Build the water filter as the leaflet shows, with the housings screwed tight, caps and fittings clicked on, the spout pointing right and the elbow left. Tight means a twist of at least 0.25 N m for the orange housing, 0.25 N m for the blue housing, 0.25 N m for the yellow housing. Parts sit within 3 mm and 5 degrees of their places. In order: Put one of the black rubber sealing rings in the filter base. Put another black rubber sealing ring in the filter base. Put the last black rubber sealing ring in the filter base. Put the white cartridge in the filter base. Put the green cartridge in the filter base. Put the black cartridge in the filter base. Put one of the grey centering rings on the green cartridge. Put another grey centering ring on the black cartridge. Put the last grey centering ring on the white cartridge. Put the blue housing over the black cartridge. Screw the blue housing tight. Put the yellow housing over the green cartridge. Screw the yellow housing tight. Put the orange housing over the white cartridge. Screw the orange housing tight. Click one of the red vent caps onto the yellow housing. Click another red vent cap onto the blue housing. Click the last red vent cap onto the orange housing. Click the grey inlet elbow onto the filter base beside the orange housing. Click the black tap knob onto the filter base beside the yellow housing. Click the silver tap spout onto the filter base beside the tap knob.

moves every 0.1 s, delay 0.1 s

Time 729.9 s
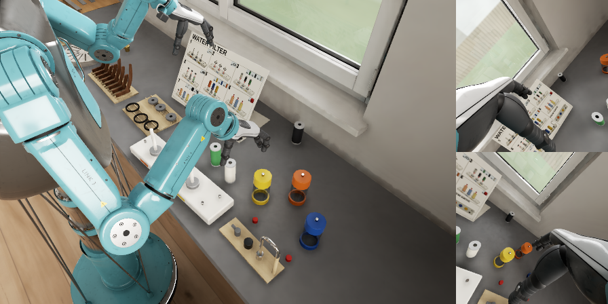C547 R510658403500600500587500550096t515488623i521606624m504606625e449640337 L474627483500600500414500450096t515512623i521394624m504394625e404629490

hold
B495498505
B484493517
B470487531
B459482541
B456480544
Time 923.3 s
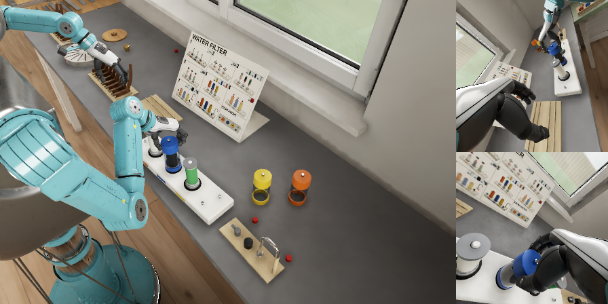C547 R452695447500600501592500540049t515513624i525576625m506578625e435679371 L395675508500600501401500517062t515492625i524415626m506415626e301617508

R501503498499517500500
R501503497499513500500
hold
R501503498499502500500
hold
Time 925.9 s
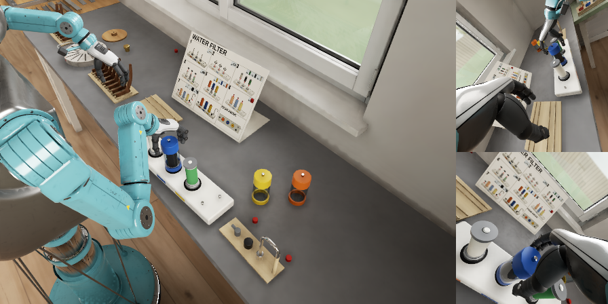C547 R452695445501600499573500569077t515500624i524593625m506593625e441678363 L395675508500600500401500517062t515492625i524415626m506415626e301617508

R500500501501470501500
R500500501501469501500
R500499500500469501500
R500500500500470501500
R500500501500470501500
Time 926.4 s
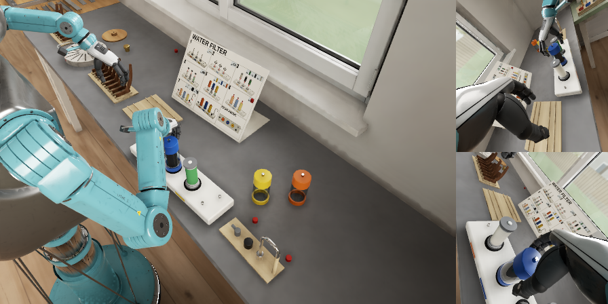C547 R452695446501600499524501597077t515500624i524593625m506593625e454673355 L395675508500600501401500517062t515492625i524415626m506415626e301617508

R500500501500469501500
R500500500500469500500
R500500500500469500500
R500500500500469501500
R499500500500469501500
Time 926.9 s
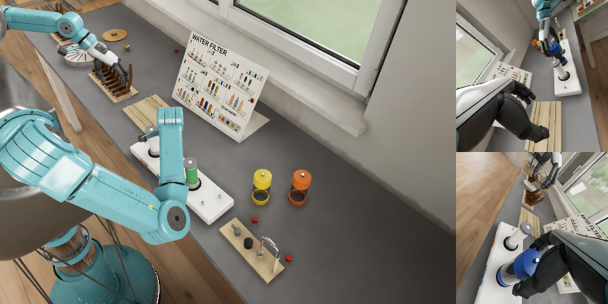C547 R451695446501600499469501595077t515500624i524593625m506593625e465665355 L395675508500600501401500517062t515492625i524415626m506415626e301617508

R500499501500470501500
R499500501500469500500
R499500501500469500500
R500500500500469500500
R500499500500469500500
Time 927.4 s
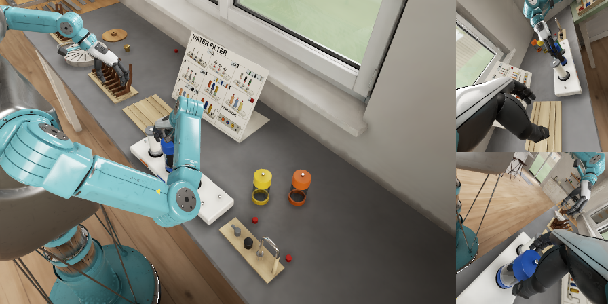C547 R451695446500600500422501563077t515500624i524593625m506593625e470659364 L395675508500600501401500517062t515492625i524415626m506415626e301617508

R500500500499473500500
R500500501500481500500
R500500500500489500500
hold
R500500500
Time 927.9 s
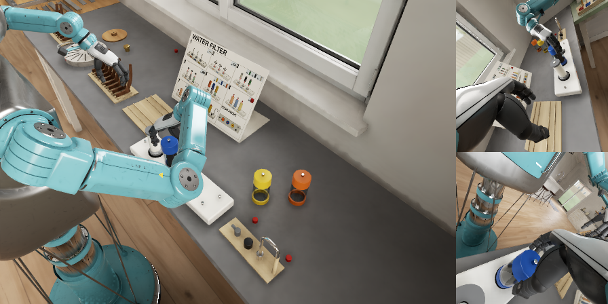C547 R451695446500600500404500527077t515500624i524593625m506593625e471655374 L395675508500600501401500517062t515492625i524415626m506415626e301617508

hold
hold
Rt500506500i500494500m500494500
Rt500512500i500489500m500489500
Rt500512500i500488500m500488500
Rt500511500i500488500m500488500
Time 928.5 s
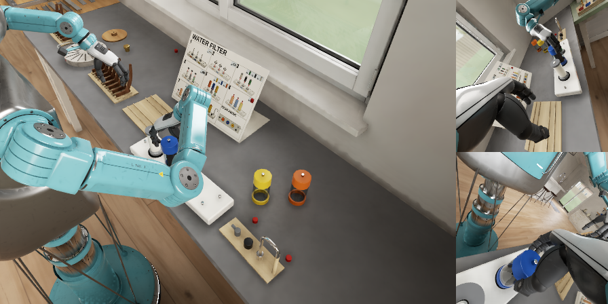C547 R451695446500600500403500526066t515506624i524587625m506587625e471655374 L395675508500600501401500517062t515492625i524415626m506415626e301617508

Rt499500500i500488500m500488500
Rt500498500i500488500
Rt501509500i499498500m500497499
Rt501522498i499496499m500495498
Rt502531495i499492498m500492497
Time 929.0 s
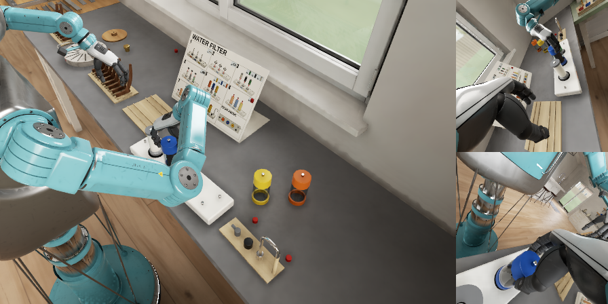C547 R451695446500600500403500526052t515509625i524575626m506576626e471655374 L395675508500600501401500517062t515492625i524415626m506415626e301617508

Rt502528495i499489498m499489497
Rt502528494i499485497m499485496
hold
Ri498485497m500485496
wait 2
R500500500500503500500
R500501500500509500500
R500502500500514500500
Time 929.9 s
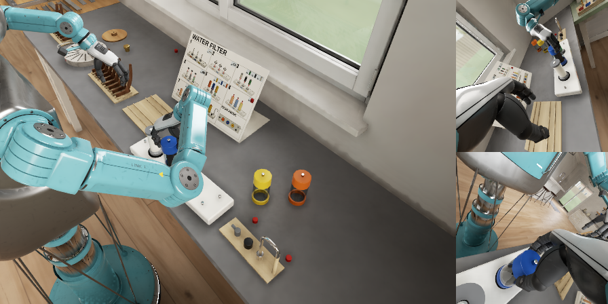C547 R451695446500600500404500528049t515513624i524576625m506577626e471655374 L395675508500600501401500517062t515492625i524415626m506415626e301617508

R500503500500516500500
R500502501500517500500
R500502500500517500500
R500502500500516500500
R501502500500516500500
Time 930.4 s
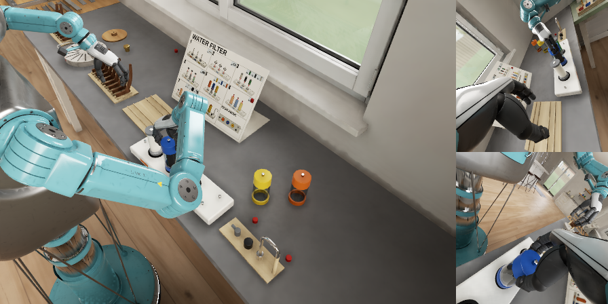C547 R451695446500600500414500550049t515512624i524576625m506577625e471658367 L395675508500600501401500517062t515492625i524415626m506415626e301617508

R501502500500516500500
R501502500500517500500
R501502500500517500500
R501502500500516500500
R501502500499516500500
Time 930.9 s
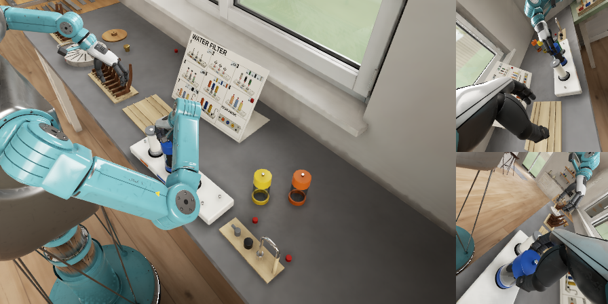C547 R451695446500600500434500575049t515513624i524576625m506577625e469660361 L395675508500600501401500517062t515492625i524415626m506415626e301617508

R501502500499516500500
R501502500500517500500
R501502500500517500500
R501502500500516500500
R501502500500516500500
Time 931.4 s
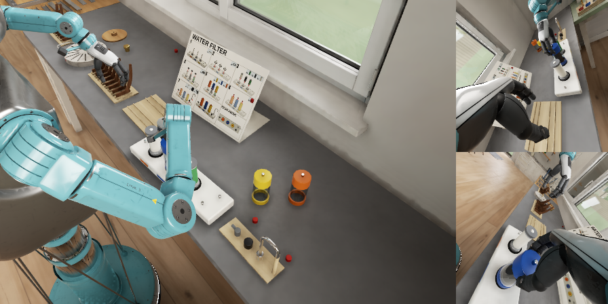C547 R451695447500600500459500591049t515513624i524576625m506577625e467663357 L395675508500600501401500517062t515492625i524415626m506415626e301617508

R501502500500516500500
R501502500500517500500
R501502500500517500500
R501502500500516500500
R501502499499516500500
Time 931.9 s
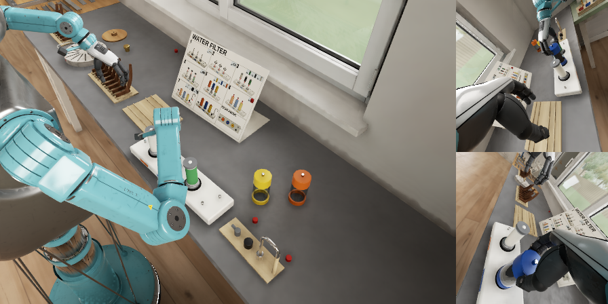C547 R451695447500600500487500599049t515513624i524576625m506577625e463666354 L395675508500600501401500517062t515492625i524415626m506415626e301617508

R501502499499517500500
R501502500500517500500
R501502499500516499500
R501502499500516499500
R501503499499516500500
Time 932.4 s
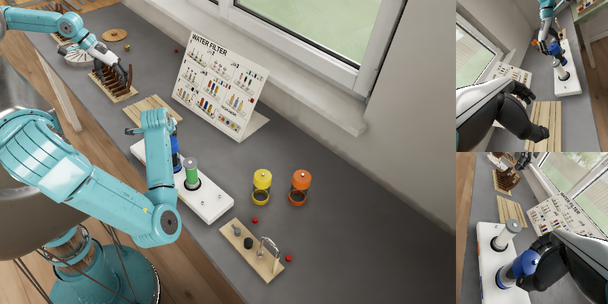C547 R451695447500600500516500599049t515513624i524576625m506577625e458670355 L395675508500600501401500517062t515492625i524415626m506415626e301617508

R501502499499517500500
R501502499499517500500
R501503499500516500500
R501503499500516500500
R501502499499517500500
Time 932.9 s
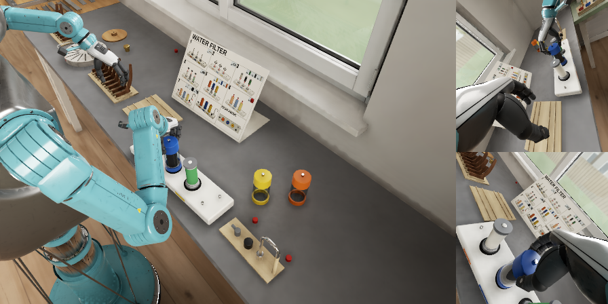C547 R452695447499600500544500590049t515513624i524576625m506577625e452674358 L395675508500600501401500517062t515492625i524415626m506415626e301617508

R501502499499517500500
R501503499499516499500
R501503499499516499500
R501502498500517500500
R501502498500517500500
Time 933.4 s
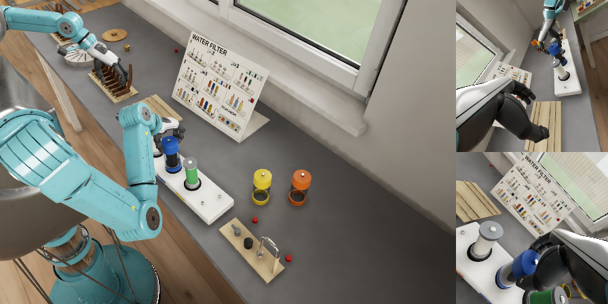C547 R452695447500600500568500574049t515513624i524576625m506577625e445677363 L395675508500600501401500517062t515492625i524415626m506415626e301617508

R501503499499517500500
R501503499499516500500
R501502498499516500500
R501502498499517500500
R500503498499517500500
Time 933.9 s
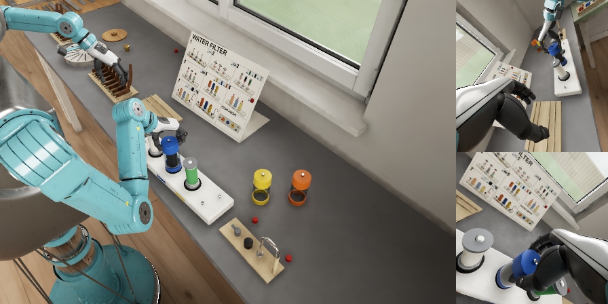C547 R452695447499600500585500553049t516513624i524576625m506577625e438679368 L395675508500600501401500517062t515492625i524415626m506415626e301617508

R500503498499516500500
R500502498499516500500
R500502498499517500500
R500502498500513500500
hold
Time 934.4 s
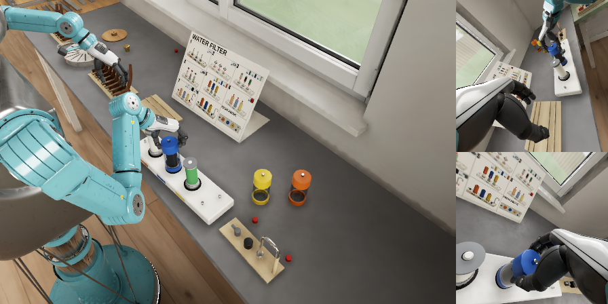C547 R452695447499600500597501523049t516513624i524576625m506577625e432679375 L395675508500600501401500517062t515492625i524415626m506415626e301617508

R500502498499502500500
hold
R500502499
Rt500522496i499489498m500489497
R500502498t500507499i500496499m500496499
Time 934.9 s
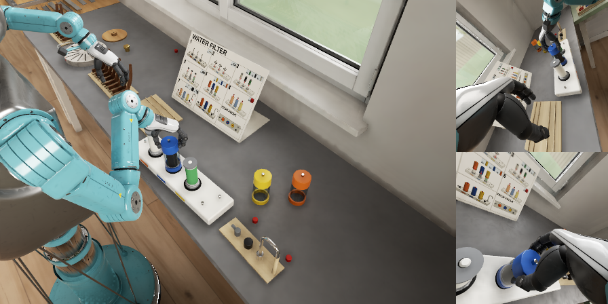C547 R452695447500600500598500517049t516513624i524576625m506577625e431679376 L395675508500600501401500517062t515492625i524415626m506415626e301617508

Rt500499500i500501500m500501500
R499502497499500500500t500499500i500501500m500501500
Rt500499500i499502500m500502500
R499501497t500498500i499502500m500502500
Rt499495500i499506500m500506500
Rt499491500i499512500m500511500
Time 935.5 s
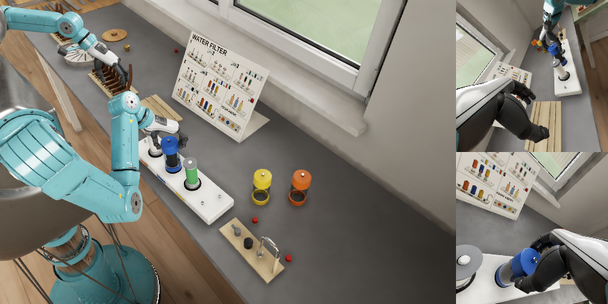C547 R452695446500600500598500517056t517509624i524581625m507581625e431679375 L395675508500600501401500517062t515492625i524415626m506415626e301617508

Rt499491500i499515499m500512500
Rt499495500i500508500m500508500
Ri500502500
hold
R500500500500497499500i500499500
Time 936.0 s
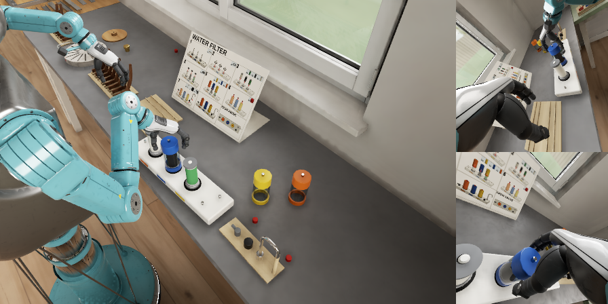C547 R452695445500600499598500517078t515501624i524594625m507593625e431679375 L395675508500600501401500517062t515492625i524415626m506415626e301617508

R500500500500491500500
R500500500500483500500
R500500500500475500500
R500500500500471500500
R500500500500470500500e524497478
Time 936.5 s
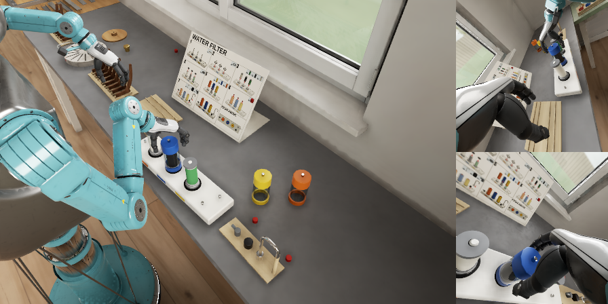C547 R452695446500600499592500540077t515501624i524593625m507593625e435679370 L395675508500600501401500517062t515492625i524415626m506415626e301617508

R500500500500470501500
R500500500500470501500
R500499500500470501500
R500500500500470500500
R500500500500470500500
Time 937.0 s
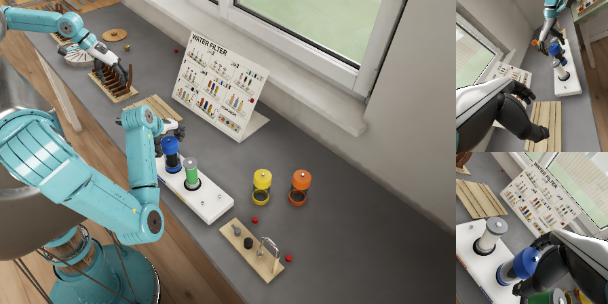C547 R452695446500600499557501582077t515501624i524593625m507593625e447676360 L395675508500600501401500517062t515492625i524415626m506415626e301617508

R500500500500470501500
R500500500500470501500
R501500500500470501500
R501500500500470501500
R500500500500470501500
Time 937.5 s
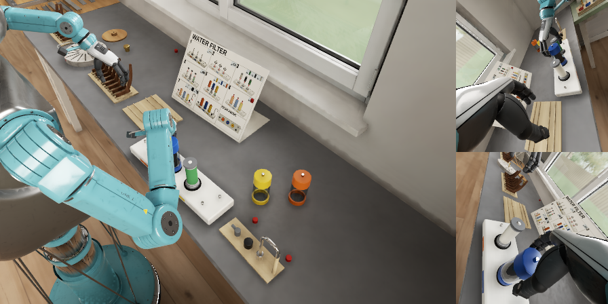C547 R452695445501600499499501600077t515501624i524593625m507593625e459670354 L395675508500600501401500517062t515492625i524415626m506415626e301617508

R499500500500470501500
R500500500500470501500
R500499500500470501500
R500500500500469501500
R500500500500469500500
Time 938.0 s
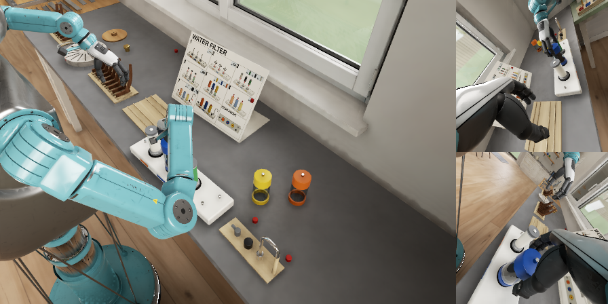C547 R451695445500600499447501585077t515501624i524593625m507593625e468662357 L395675508500600501401500517062t515492625i524415626m506415626e301617508

R500500501500470500500
R499500501500470500500
R499500500500470500500
R500500500500470500500
R500500500500469500500
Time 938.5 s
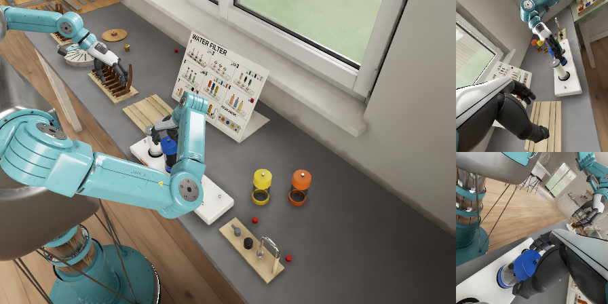C547 R451695445500600500410500544077t515501624i524593625m507593625e471657367 L395675508500600501401500517062t515492625i524415626m506415626e301617508

R500499501500473500500
R500499501499481500500
R500500500499489500500
hold
hold
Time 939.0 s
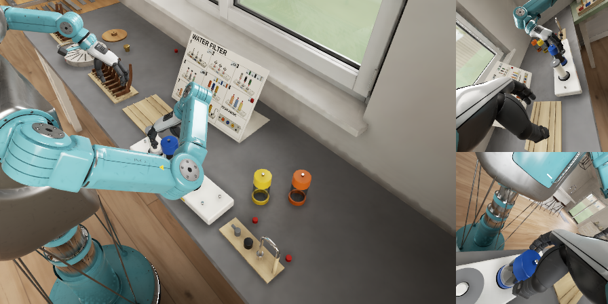C547 R451695446500600499400500509077t515501624i524593625m507593625e471653378 L395675508500600501401500517062t515492625i524415626m506415626e301617508

hold
Rt500506500i500494500m500495500
Rt500511500i500488500m500489500
Rt500512500i500488500m500488500
Rt500511500i500488500m500488500
Rt500511500i500488500m500488500
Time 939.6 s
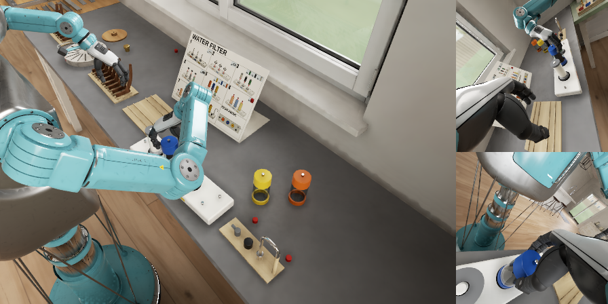C547 R451695446500600499400500509056t515511624i524581625m507582626e471653378 L395675508500600501401500517062t515492625i524415626m506415626e301617508

Rt500498500i500492500m500498500
Rt501508499i500497499m500496498
Rt501520497i499494498m499492497
Rt502529495i499490498m499488497
Rt502527495
Rt502528495i499486498m500485497
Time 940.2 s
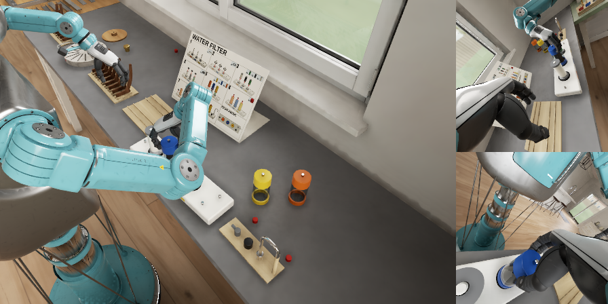C547 R451695446500600499400500509050t515513624i524578625m506579625e471653378 L395675508500600501401500517062t515492625i524415626m506415626e301617508

R499500500500501500500
R499500500500506500500
R500501500500512500500
R500502500500516500500
R500503500500517500500
R500502500500517500500
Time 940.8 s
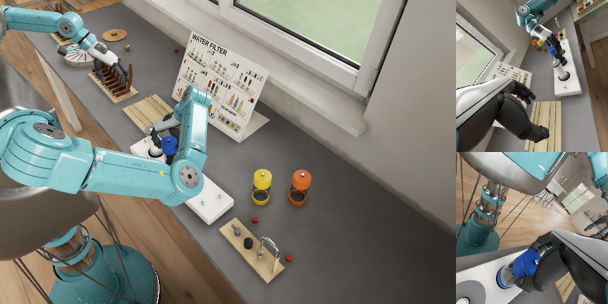C547 R451695446500600499404500527050t514513624i524577625m506578626e471654374 L395675508500600501401500517062t515492625i524415626m506415626e301617508

R500502500500516500500
R500502500500516500500
R500502500500517500500
R500502500500517500500t504528494i498487498
R500502500500517500500
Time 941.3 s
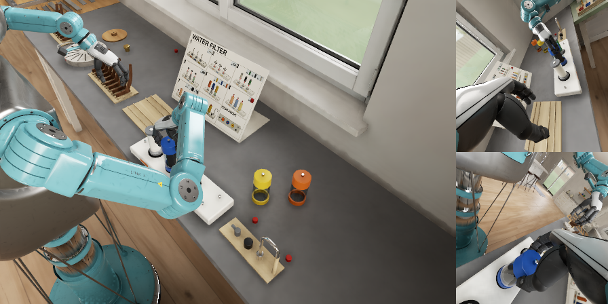C547 R451695446500600499416500554050t514513624i525577625m506578626e471657367 L395675508500600501401500517062t515492625i524415626m506415626e301617508

R500502500500516500500
R500502500500516500500
R500502500500516500500
R500502500500517500500
R500502500500517500500
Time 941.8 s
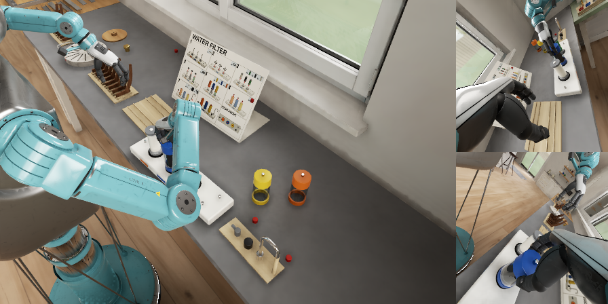C547 R451695446500600500435500576050t515513624i524577625m506578626e470660361 L395675508500600501401500517062t515492625i524415626m506415626e301617508

R500502500500517500500
R500502500500516500500
R500502500499516500500
R500502500499517500500
R500502500500517500500
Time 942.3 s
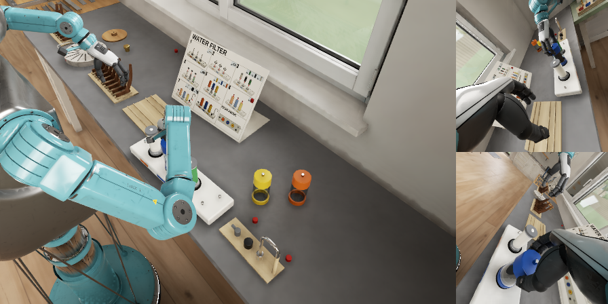C547 R451695446500600500458500591050t515513624i524577625m506578626e468662356 L395675508500600501401500517062t515492625i524415626m506415626e301617508

R500503499500516500500
R500502499500516500500
R500502500499517500500
R500502500499517500500
R500503500500516500500
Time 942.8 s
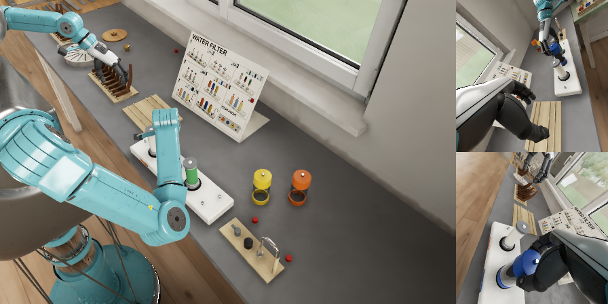C547 R451695447499600500490500599050t515513624i524577625m506578626e464666354 L395675508500600501401500517062t515492625i524415626m506415626e301617508

R500503500500516500500
R500502499499517500500
R500502500499517500500
R500502500499517500500
R500502499500517500500
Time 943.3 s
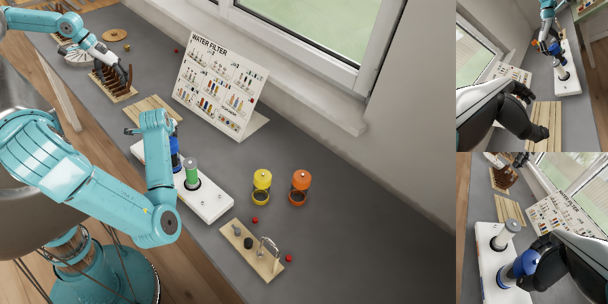C547 R451695447499600500520500598050t515513624i524577625m506578626e458670354 L395675508500600501401500517062t515492625i524415626m506415626e301617508

R500503499500516500500
R500502500499516500500
R500502500499517500500
R500503500499517500500
R500503499499516500500
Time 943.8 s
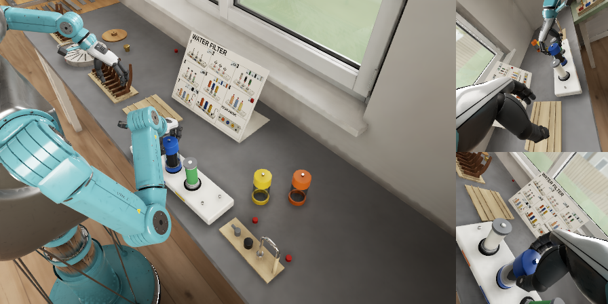C547 R451695447499600501548500588050t515513624i524577625m506578626e452674357 L395675508500600501401500517062t515492625i524415626m506415626e301617508

R500502499499516500500
R500502500499517500500
R500503500499517500500
R500503499500517500500
R500502499500517500500
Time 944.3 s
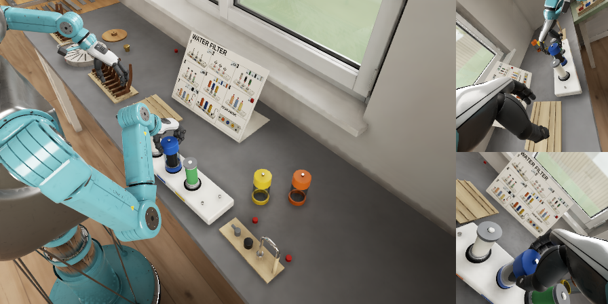C547 R452696447499600501572500570050t516513624i524577625m506578626e445677362 L395675508500600501401500517062t515492625i524415626m506415626e301617508

R500502500499516500500
R500502500499516500500
R500503500499517500500t501527495i498485497
R500502499499517500500
R500502499499516500500
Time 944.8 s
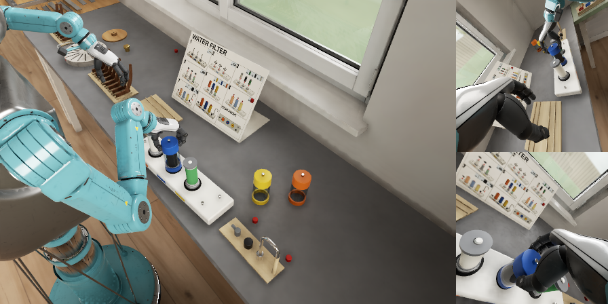C547 R452696447499600501589500545050t515513624i524577625m506578626e438679368 L395675508500600501401500517062t515492625i524415626m506415626e301617508

R500502499499516500500
R500503499499517500500
R500503499500516500500
R500502499500510500500
hold
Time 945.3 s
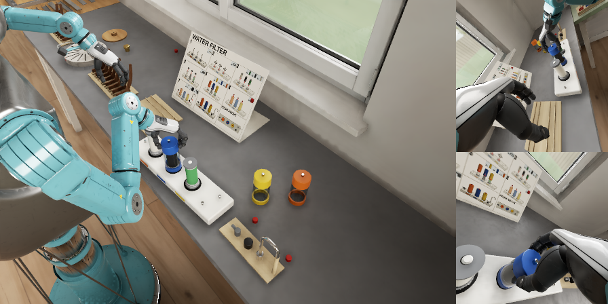C547 R452696447500600501598500521050t515513624i524577625m506578626e432679375 L395675508500600501401500517062t515492625i524415626m506415626e301617508

hold
R499502499499500500500t502521497i498489498m500490497
R499502498498500500500t500507500i499496500m500496500
R499502497t500499500i500501500m500501500
Rt500499500i500501500m500501500
R499501496498500500500t499498500i500501500m500502500
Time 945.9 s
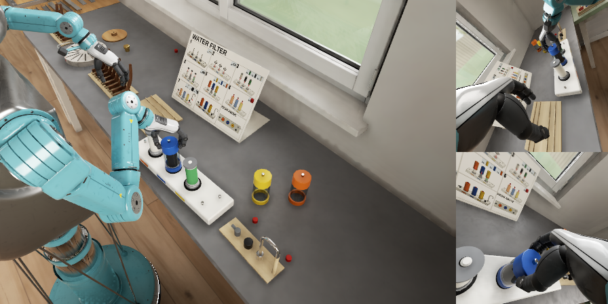C547 R452696447500600500598500518052t515512624i524578625m506579626e431679376 L395675508500600501401500517062t515492625i524415626m506415626e301617508

Rt500497500i500501500m500502500
R499500499t500495500i500504500m500505500
Rt500492500i499511500m500510500
Rt500491500i499514500m500511500
Rt500494500i499508500
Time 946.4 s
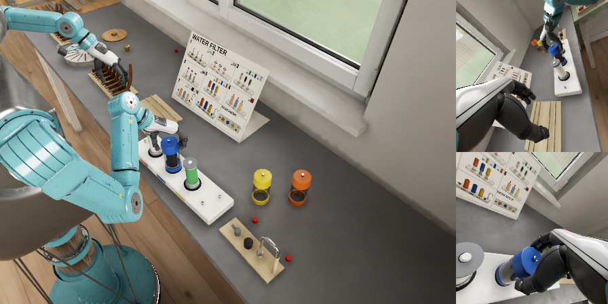C547 R452696445500600499598500518064t515506624i524585626m506586626e431679375 L395675508500600501401500517062t515492625i524415626m506415626e301617508

Rm500503499
R500500500500497500500i500499500
R500500500500491500500
R500500500500483500500
R500500500500476501500
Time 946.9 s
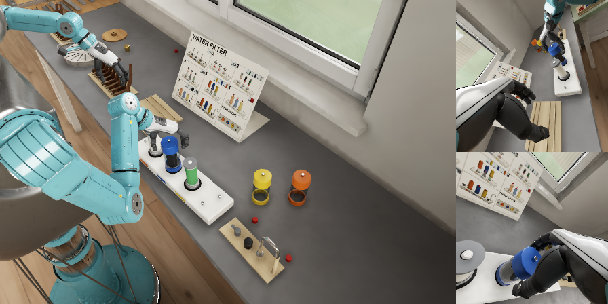C547 R452696445500600499597500523078t515500624i524593626m506593625e432679374 L395675508500600501401500517062t515492625i524415626m506415626e301617508

R500500500500471501500e522498478
R500500500500470500500
R500500500500470500500
R501499500500470501500
R501499500501470501500
